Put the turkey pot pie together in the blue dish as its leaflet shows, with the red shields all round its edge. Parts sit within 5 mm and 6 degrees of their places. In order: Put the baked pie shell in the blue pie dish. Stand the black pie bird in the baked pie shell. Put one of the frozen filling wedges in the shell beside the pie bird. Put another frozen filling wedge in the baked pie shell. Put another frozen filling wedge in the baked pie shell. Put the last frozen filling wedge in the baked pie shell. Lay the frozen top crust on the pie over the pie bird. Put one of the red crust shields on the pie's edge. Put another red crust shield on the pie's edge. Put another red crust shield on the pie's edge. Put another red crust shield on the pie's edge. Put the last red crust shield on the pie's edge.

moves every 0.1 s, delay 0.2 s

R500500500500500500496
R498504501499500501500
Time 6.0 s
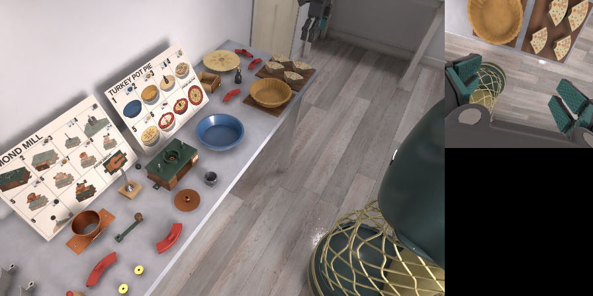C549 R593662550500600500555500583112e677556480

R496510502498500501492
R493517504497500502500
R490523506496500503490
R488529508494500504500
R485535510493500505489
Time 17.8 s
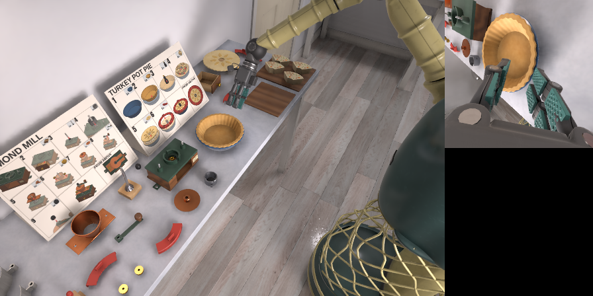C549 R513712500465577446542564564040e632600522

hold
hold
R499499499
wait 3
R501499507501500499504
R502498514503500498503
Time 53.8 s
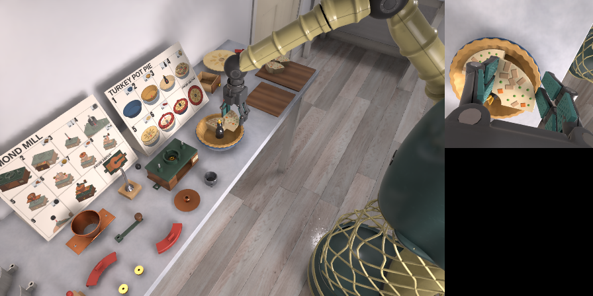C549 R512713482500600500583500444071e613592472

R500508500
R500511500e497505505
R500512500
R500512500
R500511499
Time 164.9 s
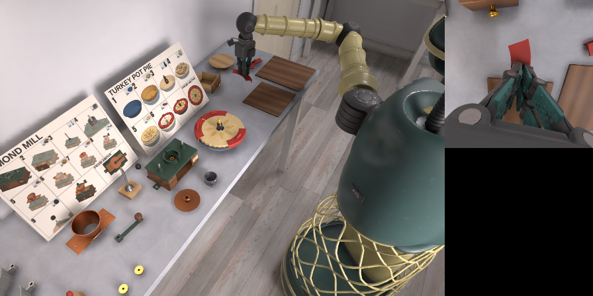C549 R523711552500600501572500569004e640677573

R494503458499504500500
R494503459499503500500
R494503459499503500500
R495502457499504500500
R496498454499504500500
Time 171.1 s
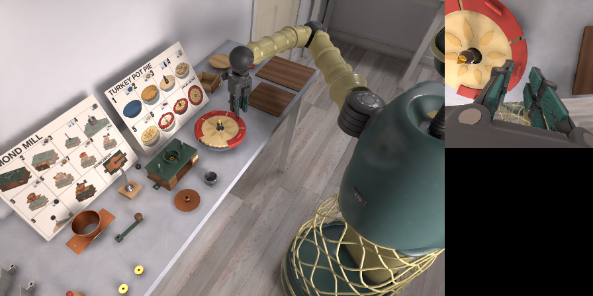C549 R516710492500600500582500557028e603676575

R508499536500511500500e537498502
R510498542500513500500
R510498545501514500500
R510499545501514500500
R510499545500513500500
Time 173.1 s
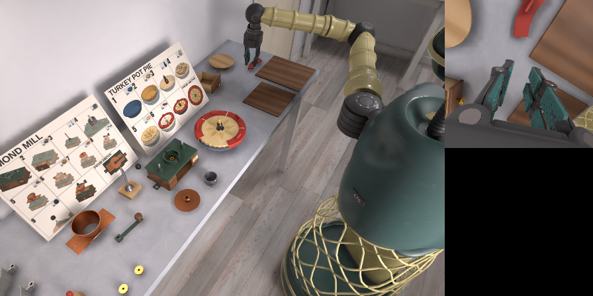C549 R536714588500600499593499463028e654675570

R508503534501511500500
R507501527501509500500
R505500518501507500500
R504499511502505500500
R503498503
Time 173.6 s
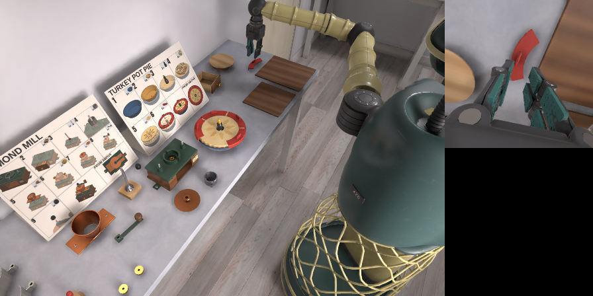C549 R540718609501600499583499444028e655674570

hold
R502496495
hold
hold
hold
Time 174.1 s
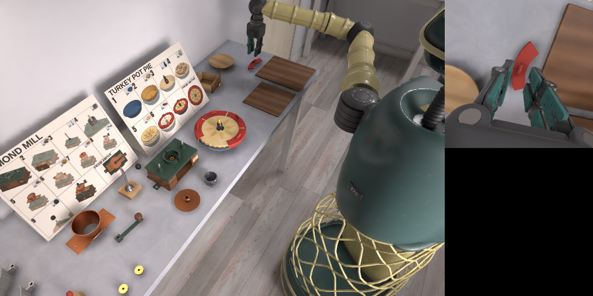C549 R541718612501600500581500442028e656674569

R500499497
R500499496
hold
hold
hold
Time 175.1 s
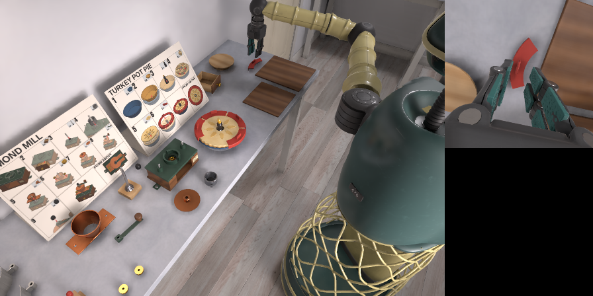C549 R541720610500600500581500442023e656676569

R499519501
R500516500
R500513499e492509502
R501507499500501500500
R500502499500501500503
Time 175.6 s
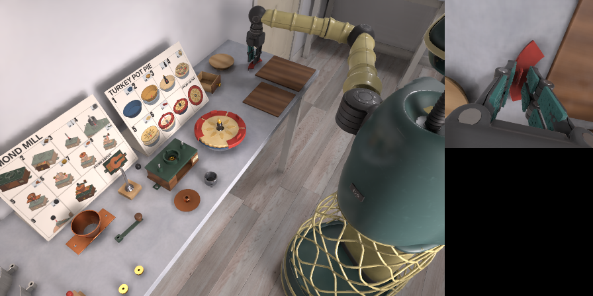C549 R541730611500600500581500442021e656678569

R501501498500500500500
R501501498500500500490
R501501499500500500490
R500501499500500500490
R500500499500500500490
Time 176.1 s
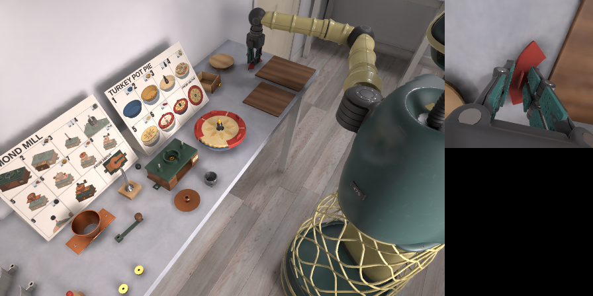C549 R541731611500600500581500441014e656678569

hold
hold
hold
R500500499
hold
hold
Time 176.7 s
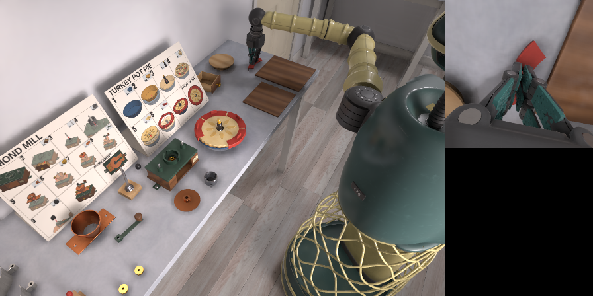C549 R541732611500600500581500441004e656678569

hold
R500500499
R500501500
R500502500
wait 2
R500496499
R500489499
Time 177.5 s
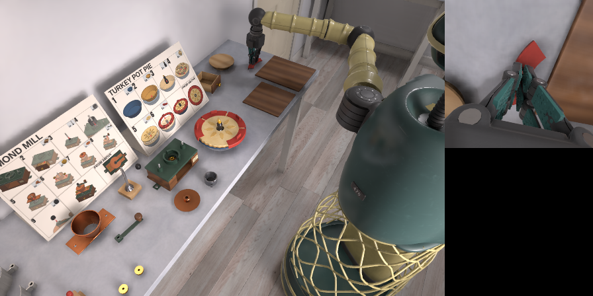C549 R541732611500600500581500441004e656678569

R500482498
R500477497
R500475495
R500475493e492500503
R499478489500499500500
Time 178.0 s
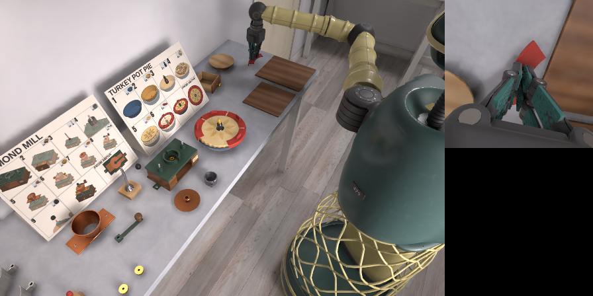C549 R541722611500600500581500441004e656675569

R497481485500497500500
R494484479500493500500
R491488472500489500500
R488491464500486500500
R486493458499485500500e484505505
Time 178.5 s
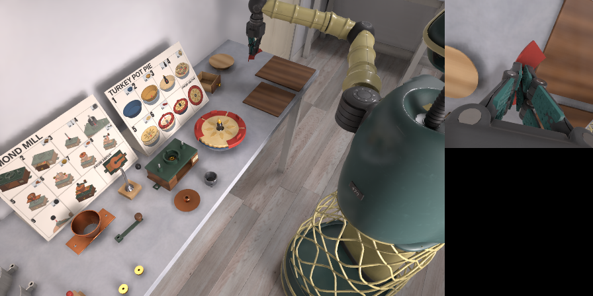C549 R538713602500600500586500450004e655673570

R485494456499484500500
R484495456499483500500
R484495456499484500500
R484495457499484500500e479504506
R484495457499483500500
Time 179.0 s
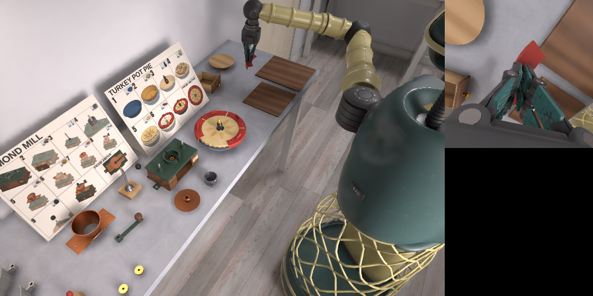C549 R531709579500600500597500478004e650673571

R484496457499484500500
R483497457499484500500
R483496459500484500500
R484496459500484500500
R485496459499484500500
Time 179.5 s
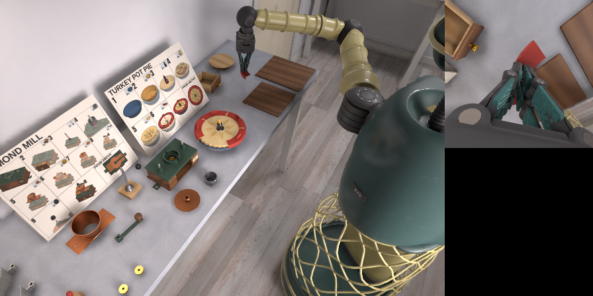C549 R522705554500600500600500509004e639673574

R485496459499484500500
R484496459499484500500
R484496459499484500500
R485496459499483500500
R486495457500483500500
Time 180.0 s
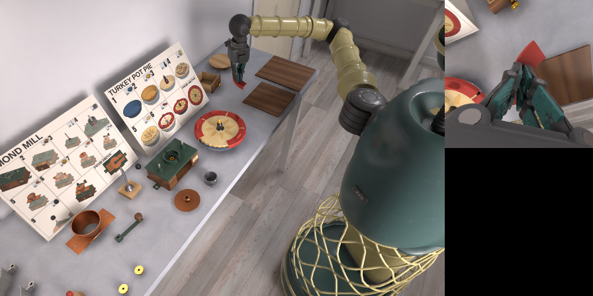C549 R514703531500600500592500539004e623673575

R486494455500484500500
R485493455500484500500
R486493455500484500500
R487494457500485500500
R488495460499486500500
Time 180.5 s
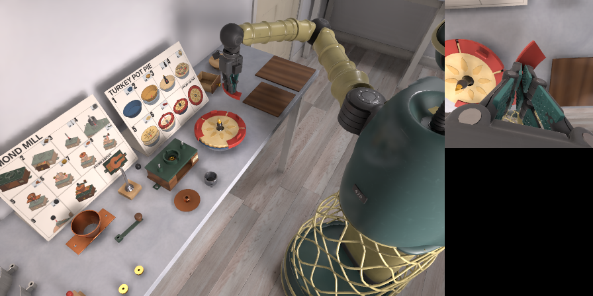C549 R506700508500600500576500565004e601673574

R489497463499488500500
R489499465500489500500
R489500467500490500500
R489500467499491500500
R490500467499491500500
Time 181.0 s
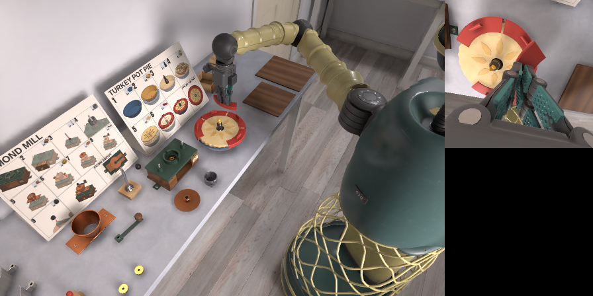C549 R500698487500600500559500581004e581672570

R490500467500490500500
R490500466500490501500
R490499466500491501500
R490499466500491500500
R490502468500491500500
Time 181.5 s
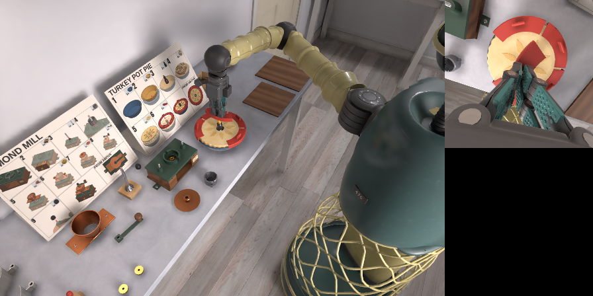C549 R494699469500600500543500590004e563672563

R492506474500492500500
R495508481499494500500
R497512487499497501500
R498517491
R499520494
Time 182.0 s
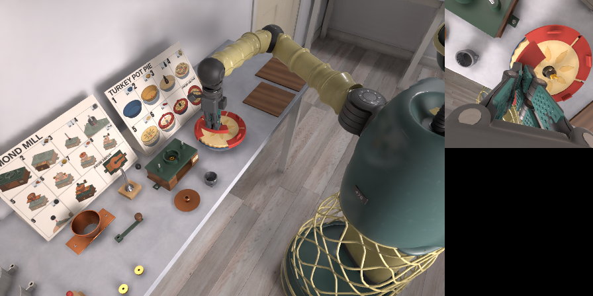C549 R490703457500600500532500595004e551671557

R500520496500500500500
R500517498
R500512498
R500506499
hold
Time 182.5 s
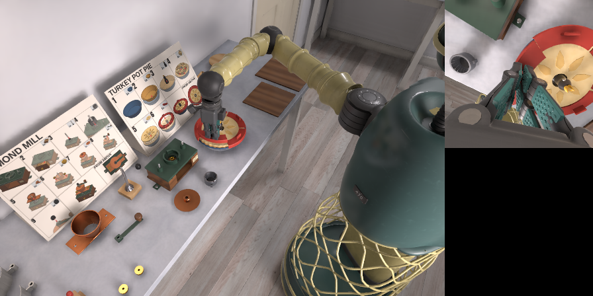C549 R490713455500600500532500595004e551673557

hold
R501499499
hold
hold
hold
R500499500
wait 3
R501504499
R501508499500499500500
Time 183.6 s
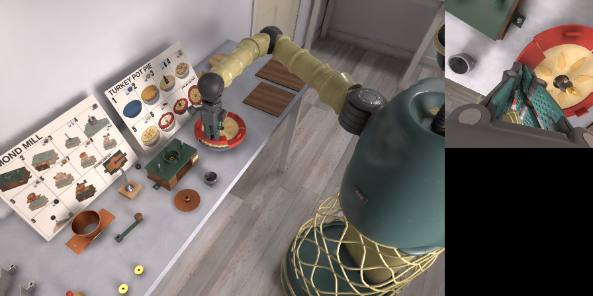C549 R490713455500600500532500595004e551673557

R500510500
R500510500
R501509500
R501508499
R500507499
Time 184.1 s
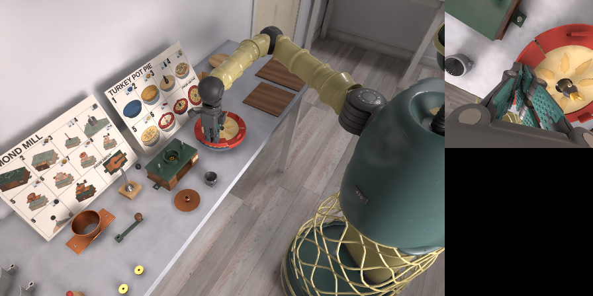C549 R490717455500600500531500595004e551673558

R500506499
hold
hold
hold
R500500499500500500516
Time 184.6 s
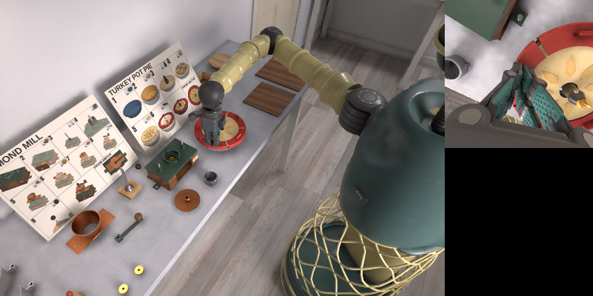C549 R490721455500600500531500595004e552674558

hold
hold
hold
R500496500
R501491500
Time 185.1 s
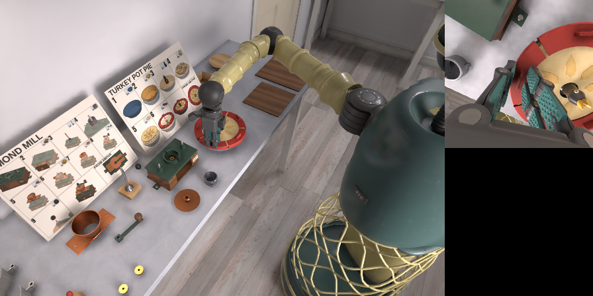C549 R490721455500600499531501595022e552674558

R501484500500500500504
R501477500
R500474500500500500507
R499472500
R499472503501500500513
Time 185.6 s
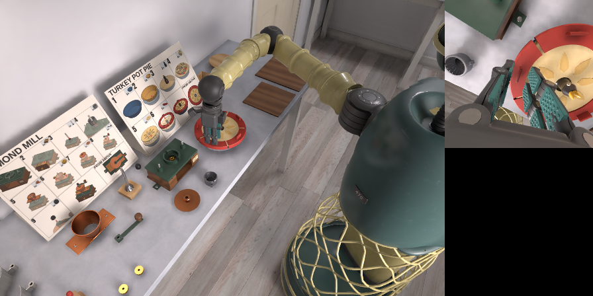C549 R490713455500600499531501595029e551672557

R499472507
R498471512500500500523
R496468518
R495468522500500500530
R495469522
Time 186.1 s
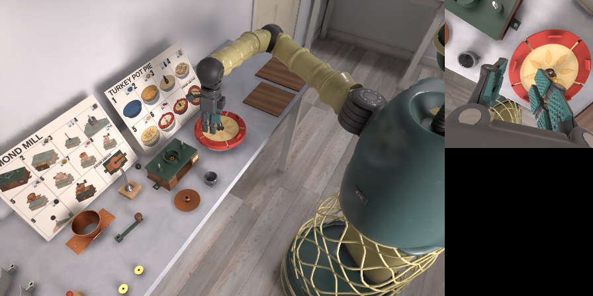C549 R489697459499600499531501595068e552670558

R495472520501500500523
R496477517
R498482513501500499509
R498487510
R498492506
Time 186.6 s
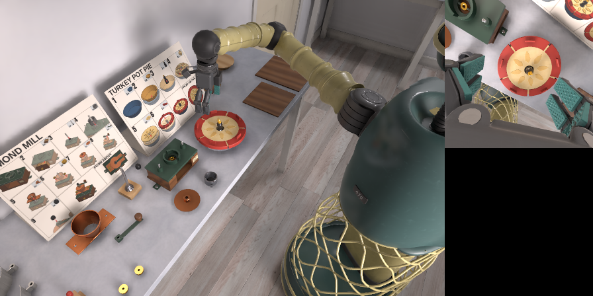C549 R486682470500600500531501595108e555669559

hold
hold
hold
hold
hold
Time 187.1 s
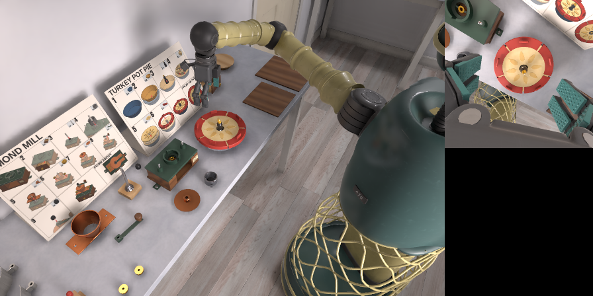C549 R485679473500600500531500595112e555668559

hold
hold
hold
hold
hold
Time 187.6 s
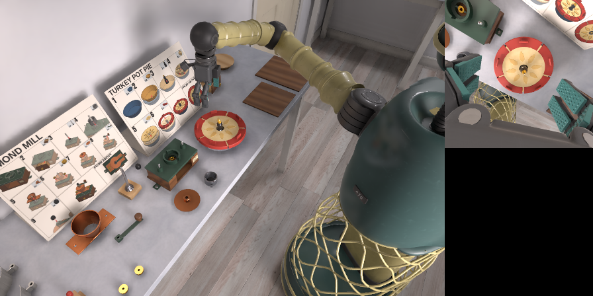C549 R485679473500600500531500595112e555668559

done
